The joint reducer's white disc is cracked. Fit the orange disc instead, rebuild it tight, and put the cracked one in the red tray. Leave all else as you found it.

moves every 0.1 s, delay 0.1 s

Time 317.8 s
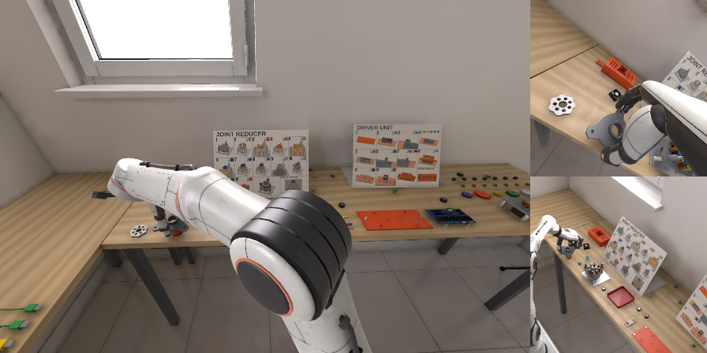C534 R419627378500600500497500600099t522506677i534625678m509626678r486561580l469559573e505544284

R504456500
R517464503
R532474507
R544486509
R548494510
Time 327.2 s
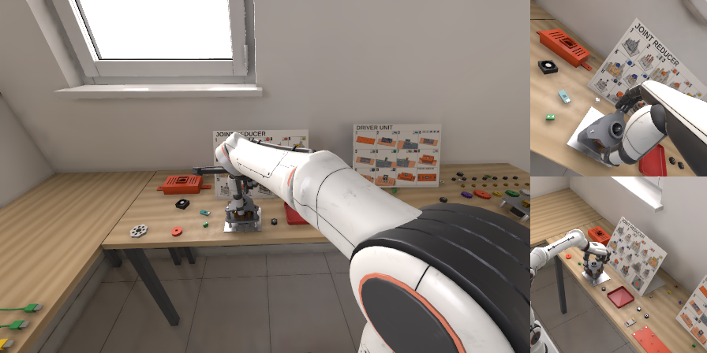C534 R479620391504600500498500600099t522505677i534625678m509625678r486561580l469559573e531536270

R501502499
R501502499
R501503499
R501504499
hold
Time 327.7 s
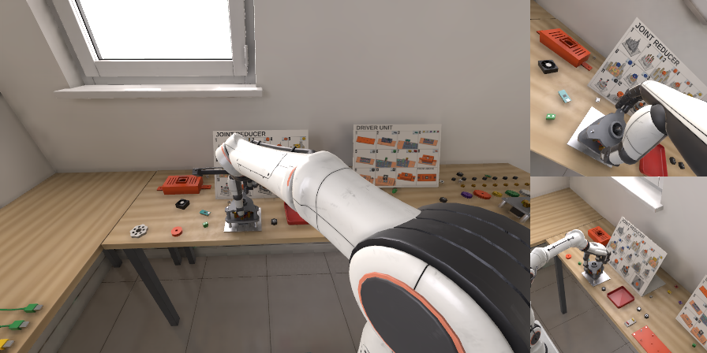C534 R479620391504600500498500600099t522505677i534625678m509626678r486561580l469559573e531536270

hold
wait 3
R500502499
R500501499
R501499500
R501497500
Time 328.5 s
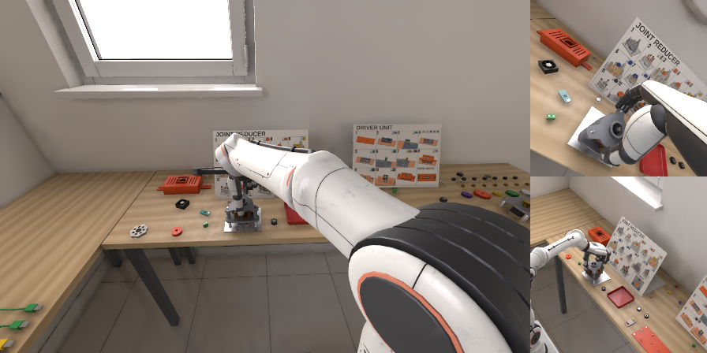C534 R479620391504600500498500600099t521506677i534625678m509626678r486561580l469559573e530536270

R501497499
hold
R501499498
R501501499
R501501499
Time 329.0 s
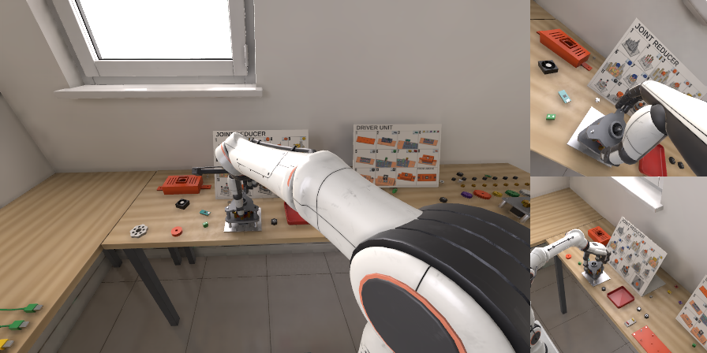C534 R479620391504600500498500600099t521506677i534625678m509626678r486561580l469559573e531536269

R501501499
R501501500
R501502500
R501502500
R500502499
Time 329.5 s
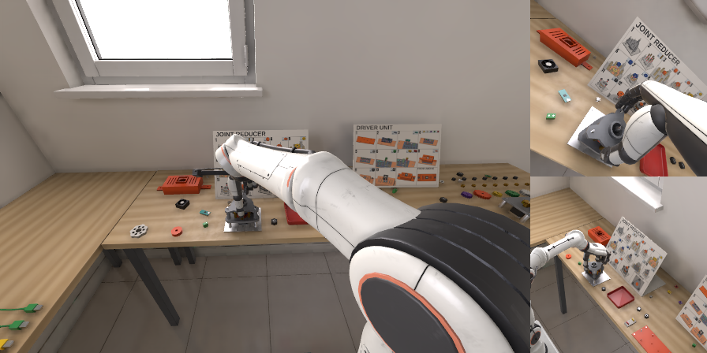C534 R479621391504600500498500600099t522506677i534625678m509626678r486561580l469559573e531536270

hold
R501500499
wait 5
Rt500510500i499495500m501495499
Rt499500500i500499500m500499500
Rt500499500i500501500m500501500
Rt500499500i500502500m500502500
Rt500499500i500502500m500502500
Rt500498500i500503500m500503500
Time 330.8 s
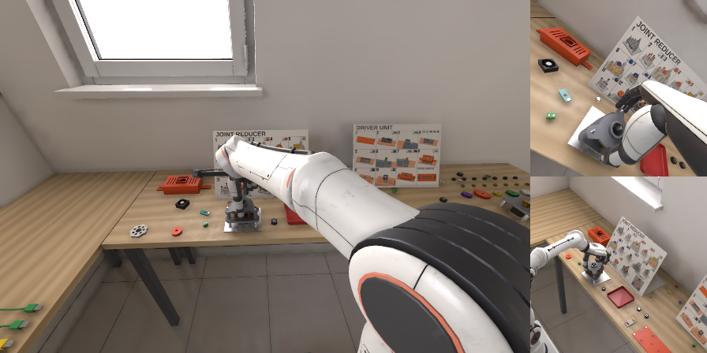C534 R479622391504600500498500600103t521503677i534628678m509628677r486561580l469559573e531536270

Rt500492500i500508500m500508500r500497504l501498503
Rt500494500m500507500r500495505l501496505
Rt500497500r500499507l501497507
Rt500501500r500499505
R501497500l500500503
R500492500r500500503l500500502
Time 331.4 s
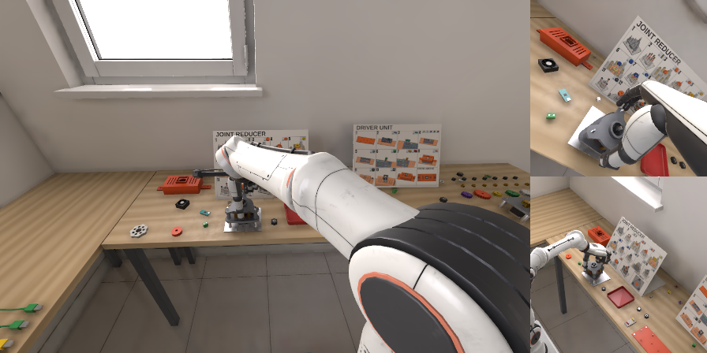C534 R479622391504600500498500600117t521497677i534635678m509635677r486558587l470556579e531536270

R500485500r500500503l500500502
R501480500l501500503
R501477500r500500503
R501477499r500500503l501500502
R500482499
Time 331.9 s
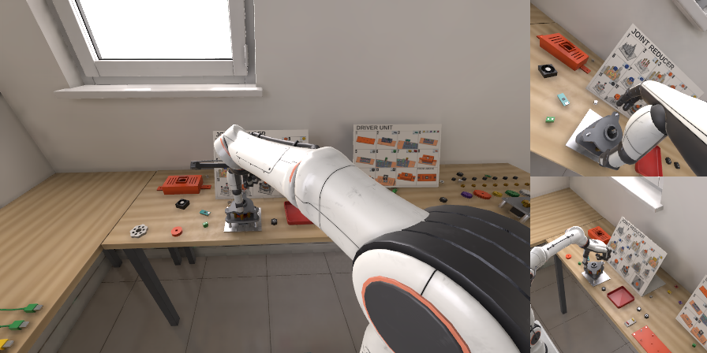C534 R479614392504600500498500600117t521497677i534635678m509635677r486557591l470555583e531536269

Rl500500501
hold
hold
hold
R509492498t500506500i500493500m500494500
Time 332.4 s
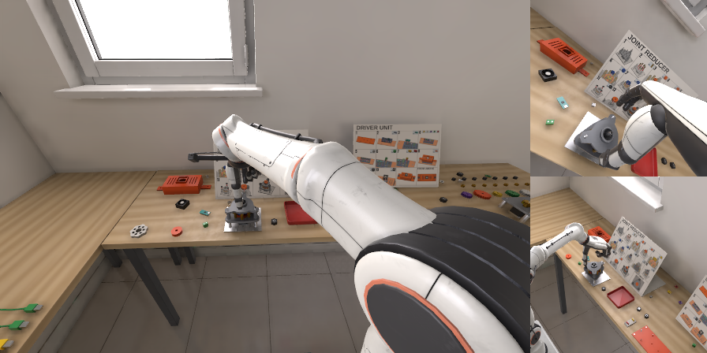C534 R479609391504600500498500600117t521497677i534635678m509635677r486557593l470555584e531536268

R518487497t500511500i500488500m500488500
R531489495500500502500t500512500i500487500m500487500
R541497493t500512500i500487500m500488500
R547499492500500502500t500511500i500487500m500488500
R546501491t500510500i500487500m500488500
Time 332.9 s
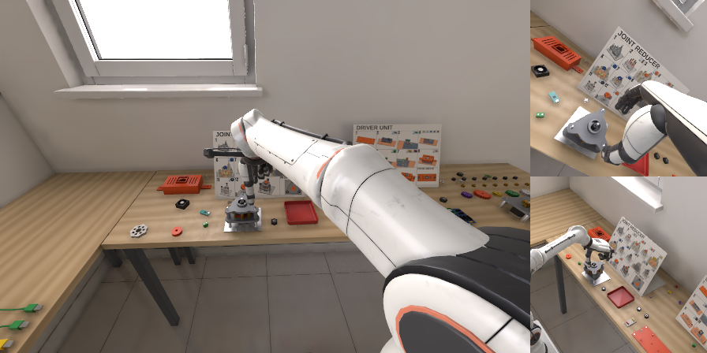C534 R491606389502600500497500600089t521510677i534621678m509621678r486557593l470555584e535535262

R540512492500500501500t500510500i500488500m500488500
R531525494t500510500i500488500m500488500
R517537497t500510500i500488500m500489500
R506542499t500510500i500490500m500489500
R500541500t500510500i500495500m500496500
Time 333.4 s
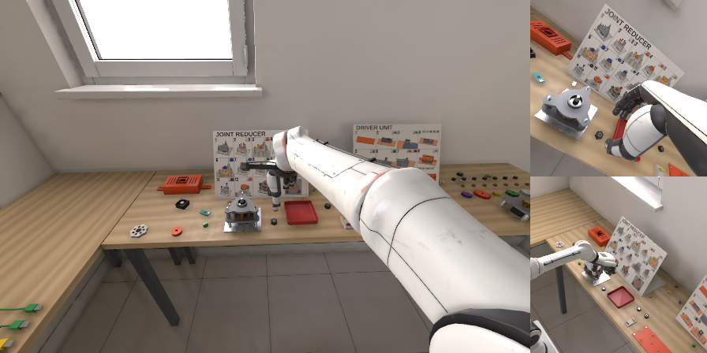C534 R508616386499600500497500600053t521527677i534600678m509602678r486557593l470555584e537536254

R500534500t500509500i500497500m500496500
R500526500t500503499i499497499
R500521499t501515496i499491498m500490497r499500497l500501497
R500511499t500500499i500501500m501500500r500500501l501500500
Rt501510499i500497500m500497499r500500499l500500499
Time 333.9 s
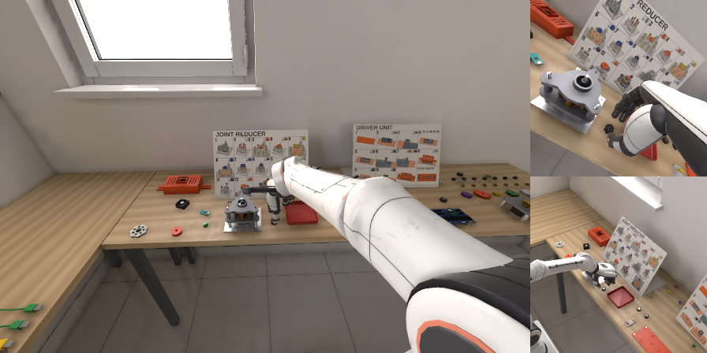C534 R509634386500600499497501600032t522539675i533591677m509593677r486557593l470556584e536535259

Rt499494502i500505501m500504502r500500502l500499502
Rt500501500i500499500m500499500r499500500l500500501
Rt499494501i500503501m500502501r500500501
Rt500497501
hold
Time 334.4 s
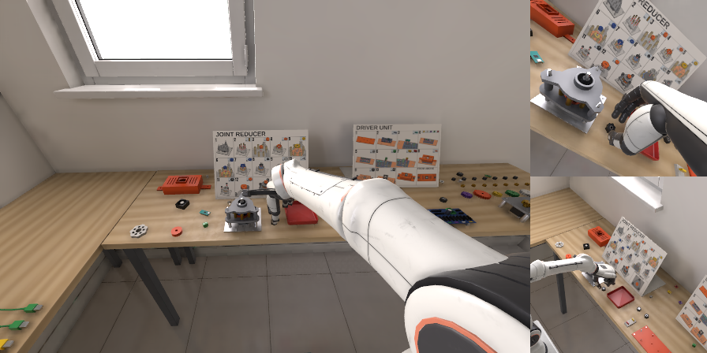C534 R509635386500600500497500600030t522542675i534592678m509593677r486557593l470555585e536535259

Ri500501500
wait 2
R500506500
R500512500
R501513500
R501510500
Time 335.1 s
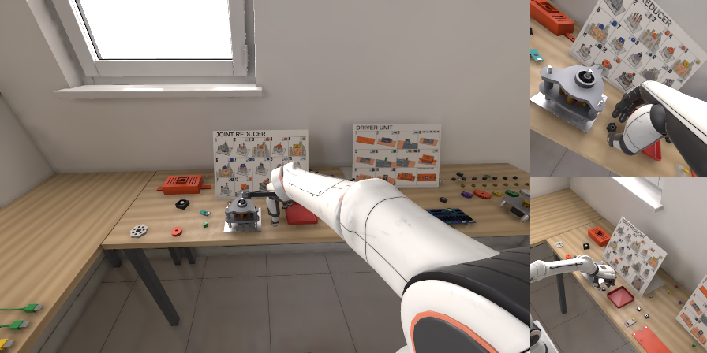C534 R508637386500600500497500600034t521538677i533594678m509594678r486557593l470555585e536535260

R500507500
R500505499
R501503499
hold
hold
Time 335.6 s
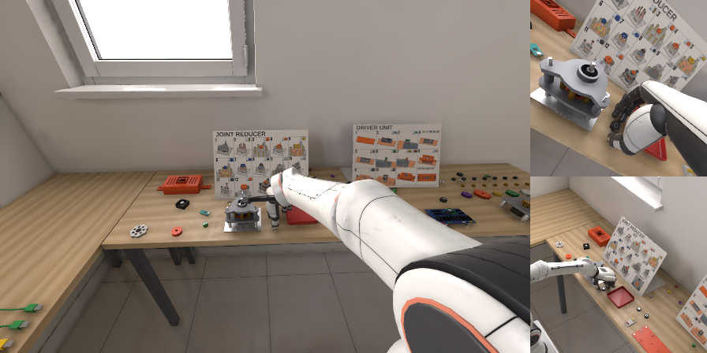C534 R509641386500600500497500600034t522539677i533594678m509594678r486557593l470555585e535535262

R501501499t500503500i500497500m500498500
R501500499t500505500i500495500m500496500
Ri500495500m500495500
Rt500505500i500495500m500495500
Rt500505500i500495500m500495500
Rt500505500i500495500m500495500
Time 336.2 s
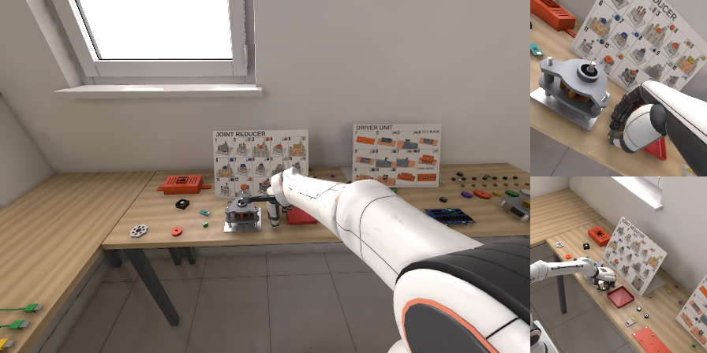C534 R509641386500600500497500600025t522542677i534588678m509589678r486557593l470555585e535535261

Rt500506500i500495500m500495500
Rt499503500i500494500m500495500
R500500500t500504498i500498499m500499499
R500498500t500511497i499497498m500497498r500500498l500500498
R501494500t501517495i499495498m500495497r500500496l501500496
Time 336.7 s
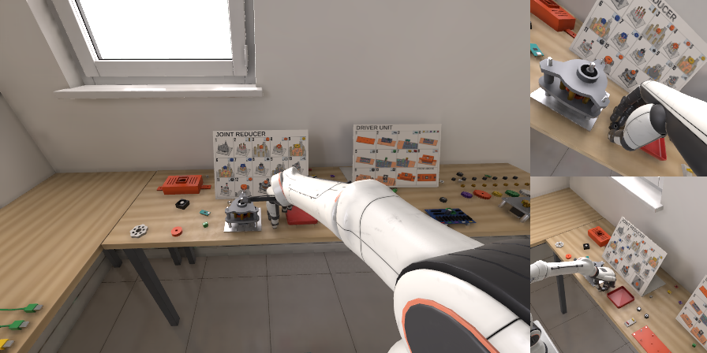C534 R509641386500600500497500600017t522544678i534583679m509584678r486557593l470555585e535535261

R501489500t501518495i498492498m500493497r500500496l501501496
R501486499i498491497m499492497r500500496l501501496
R500485499r500500496l501501496
R500485500r500500496
R500491500r500501496l500501497
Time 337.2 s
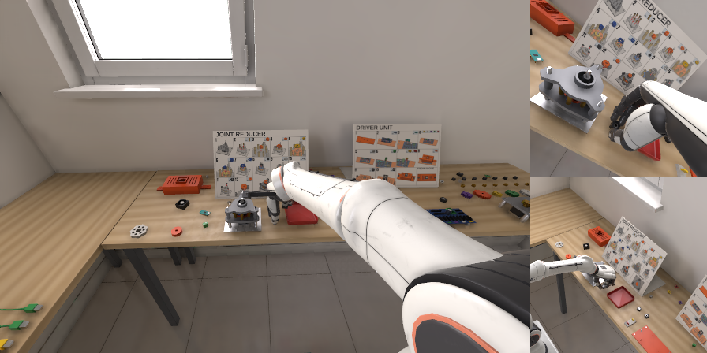C534 R509635386500600500497500600015t522547677i533583678m508584678r486557588l470557579e536535259

Rr499501496l500501497
hold
Rr499501496l500501497
R501499499
hold
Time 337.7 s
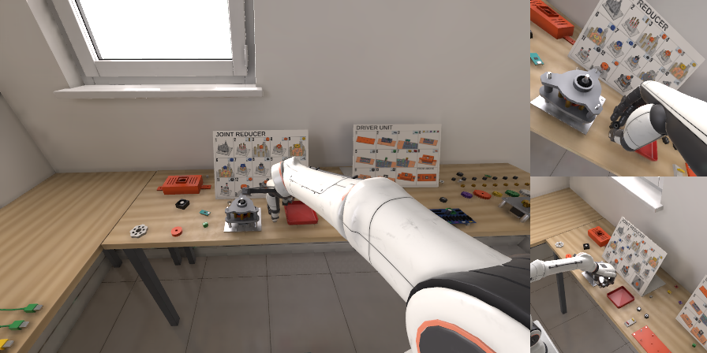C534 R508633386500600500497500600015t522547677i533583678m508584678r486558582l470558574e536535258

Rr500502499l500501499
hold
hold
R500484500
R500468500
R500455499
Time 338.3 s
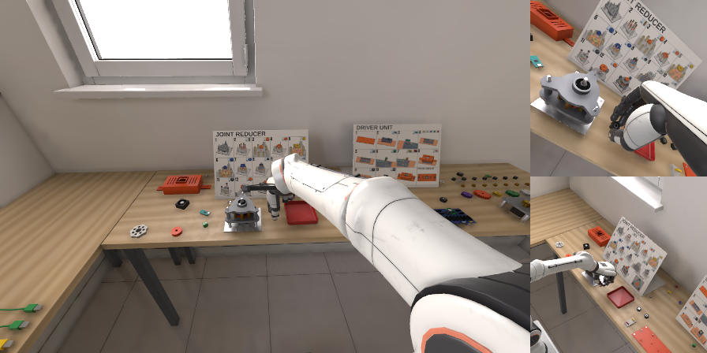C534 R509628386500600500497500600015t522547677i533583678m508584678r486560580l469560572e536536257

R499452499500499500500
R494460498500494500500
R488475496499489500500
R486489496499485500500
R486495496500482500500
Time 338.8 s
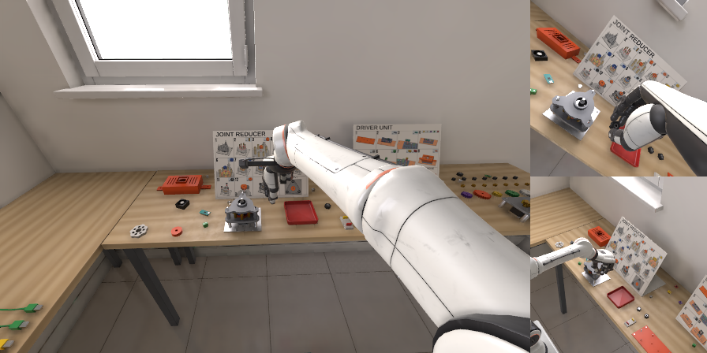C534 R505609385500600500486500599015t521547677i533583678m508584678r486560580l469560572e537536253

R486499496500481500500
R486499496500481501500
R487500496500481501500
R487501496500481501500
R487501496500481501500
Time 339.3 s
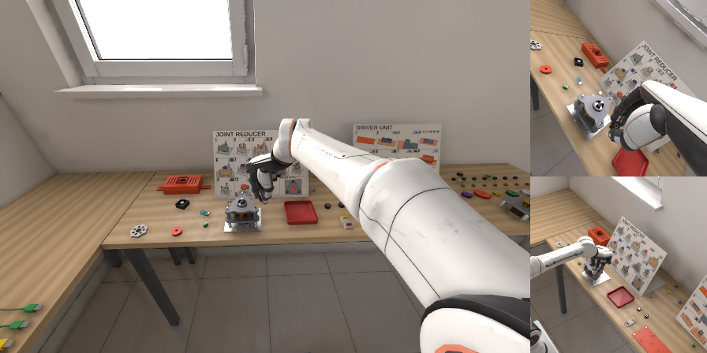C534 R497609383501600501451500587015t521547677i533583678m508584678r486560580l469560572e537536255

R487502496499483501500
R491508497499489501500
R496514498499495501500
R499510498
R500504499
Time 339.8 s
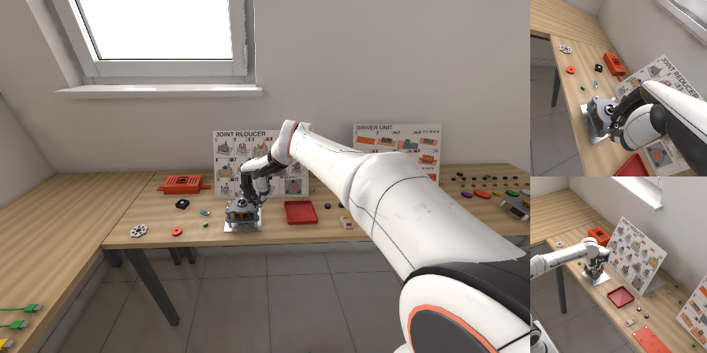C534 R492613381500600500434501575015t521547677i533583678m508584678r486560580l469560572e536535260

hold
hold
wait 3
R500500498501500500500
R500501497502501500500
R500501498501508500500
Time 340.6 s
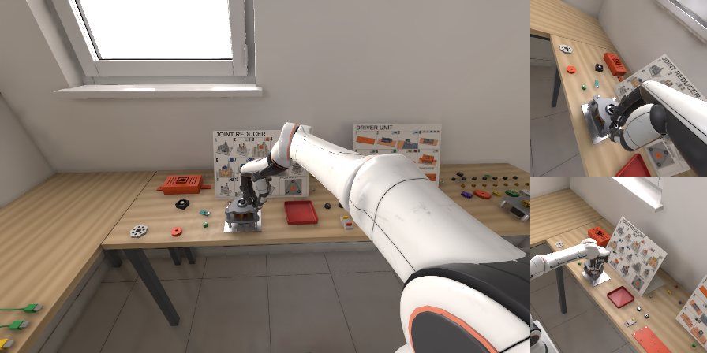C534 R491613381500600500434500575015t521547677i533583678m508584678r486560580l469560572e536535260

R501501498500515500500
R500501499501518500500
R500500500501519500500
R499500500500519500500
R499500499500519500500
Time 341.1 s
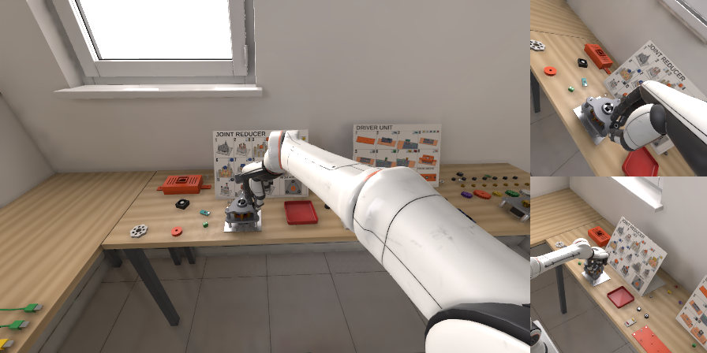C534 R491614381500600501460499591015t521547677i533583678m508584678r486560580l469560572e537536255

R500501498500519499500
R500500498500518499500
R500500499500519500500
R501500500500517499500
R501501500500510499500
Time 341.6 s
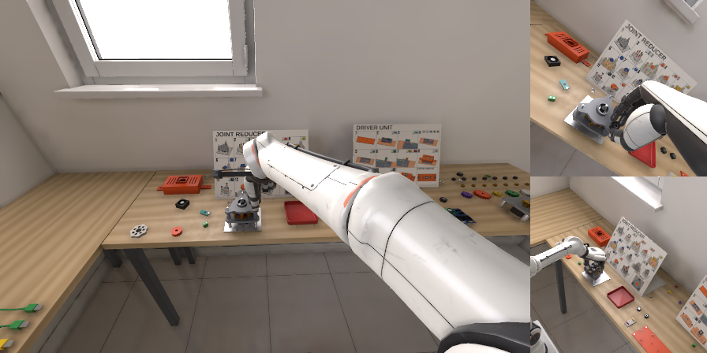C534 R491615381500600501495499600015t521547677i533583678m508584678r486560580l469560572e538536254

hold
hold
hold
R500499499
R500498499
R501496500
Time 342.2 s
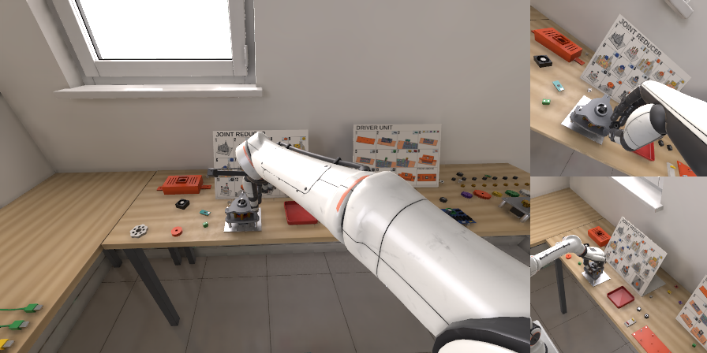C534 R491615381501600501501499600015t521547677i533583678m508584678r486560580l469560572e538536255

R501494500500499500500
R501495500500490500500
R501498500500481500500
R502499500500477500500
R502499500500476500500
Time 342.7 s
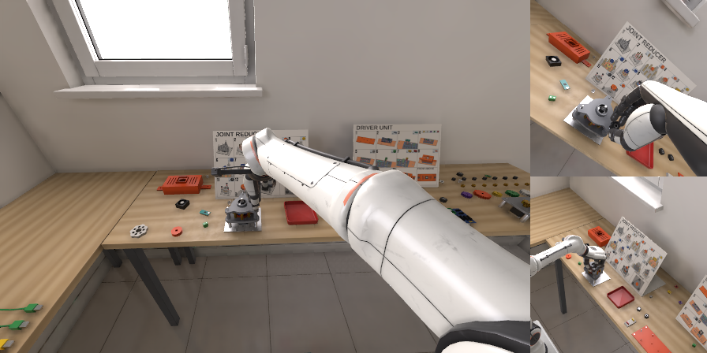C534 R491613381501600500486500599015t521547677i533583678m508584678r486560580l469560572e538536254

R501499500500476500500
R501499500500476501500
R501499500500476501500
R501499500500478501500
R501499501500487501500
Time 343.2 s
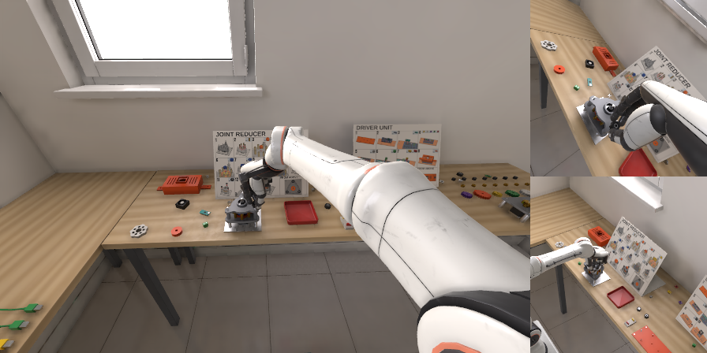C534 R491613381502600501443500582015t521547677i533583678m508584678r486560580l469560572e536536257

R501499500500496501500
hold
hold
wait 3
R501500499
R501501499501501500500
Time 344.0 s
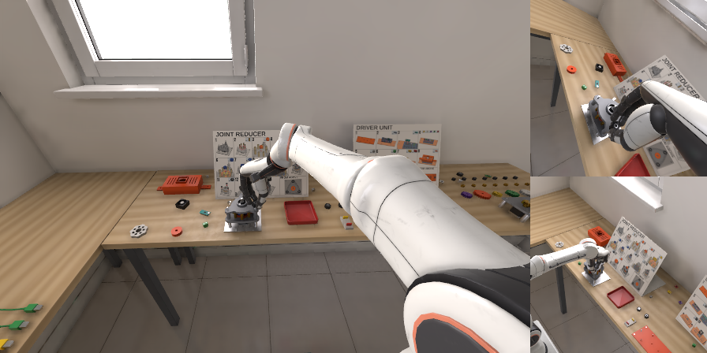C534 R491613381501600501434500575015t521547677i533583678m508584678r486560580l469560572e536535259

R501502499501506500500
R500502500501513500500
R500501500500516500500
R500500499500515500500
R500499498501516500500
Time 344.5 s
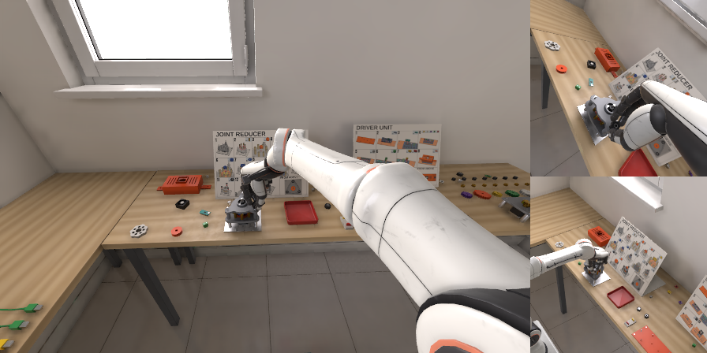C534 R491614381501600501447499585015t521547677i533583678m508584678r486560580l469560572e537536256

R500499498501516500500
R500500499500515500500
R500500499500515500500
R500500500500516499500
R501500500500515499500
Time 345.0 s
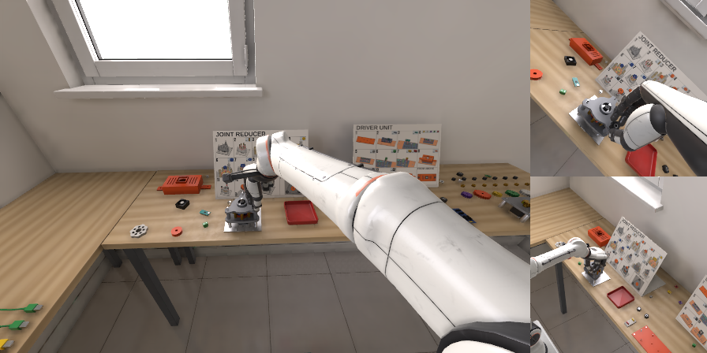C534 R491615380501600501475499597015t521547677i533583678m508584678r486560580l469560572e538536253

R501500500500515500500
R500500500500515500500
R500501500500509499500
hold
R500501499
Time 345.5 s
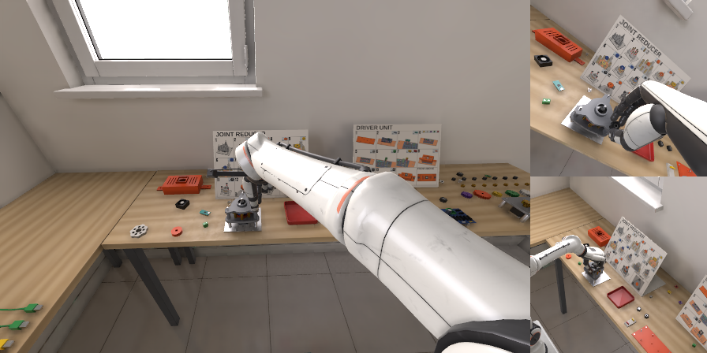C534 R491615381501600501501499600015t521547677i533583678m508584678r486560580l469560572e538536254

hold
hold
hold
R501500499
hold
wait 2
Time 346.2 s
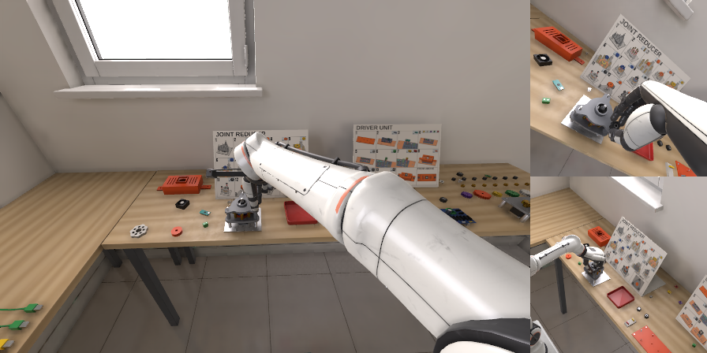C534 R491615381502600501501499600015t521547677i533583678m508584678r486560580l469560572e538536255

Rt501508498i499495499m500496498
Rt500499500i500499500m500499500
R500500500i500501500m500501500
Rt500499500i500502500m500502500
hold
hold
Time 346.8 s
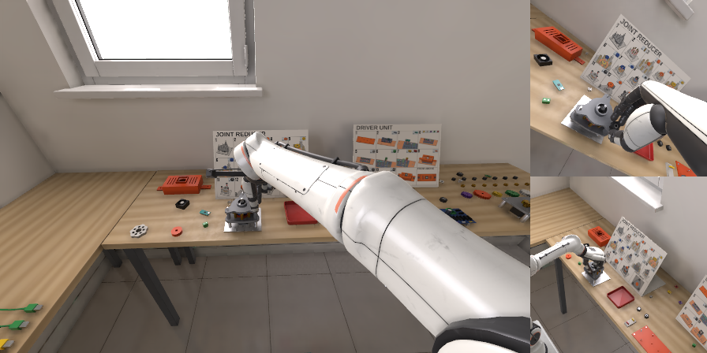C534 R491615381502600501501499600019t521545677i533585678m508585678r486560580l469560572e538536255

R501499500
hold
hold
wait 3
Rt500500499
hold
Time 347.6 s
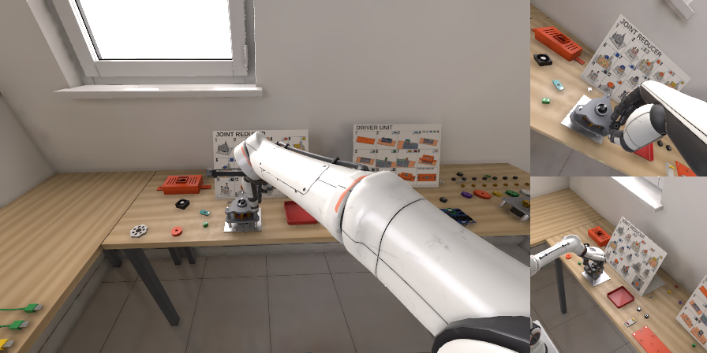C534 R491615381502600501501499600020t521545677i533586678m508586678r486560580l469560572e538536255

hold
hold
Rt500500501
hold
hold
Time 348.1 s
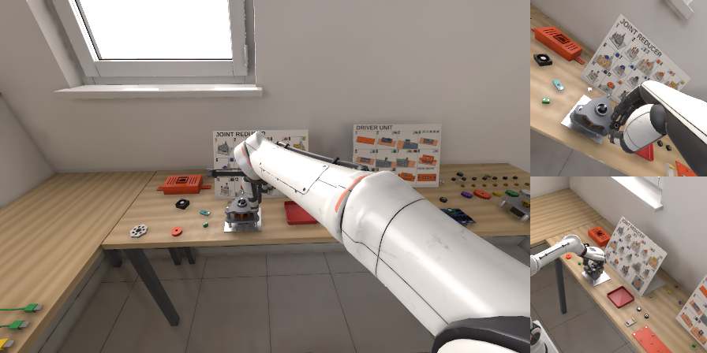C534 R491615381502600501501499600020t521544676i533586678m508586678r486560580l469560572e538536255

hold
Rt500503500i500497500m501499501r500497510l501496509
Rt500507500i500494500m501496501r500497514l501496512
Rt500503500m500495500
R501499499t500505499i500498499m500498499
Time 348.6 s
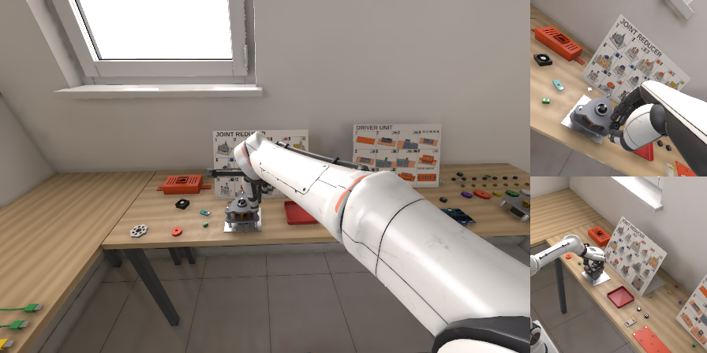C534 R491615381502600501501499600018t521546677i534584679m509585679r486557589l469556580e538536255

R501499499t501511496i499496498m500496497r500500498l501500499
Rt502518494i499494497m500494496r500500496l501501496
Rt502518494i498492497m499493496r500500496
Ri498491497m499492497r500500496l501501496
Rr500500496l501501497
